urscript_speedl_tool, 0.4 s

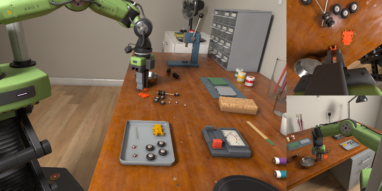R 3 303 779, 0 100 0, -59 0 -80, 16. Camera 319, 1 41 91, 100 -2 0

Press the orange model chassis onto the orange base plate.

speedl(in_tool([0.004, 0.002, -0.075, 0.00, 0.00, 0.00]), a=5)
rq_move(255)
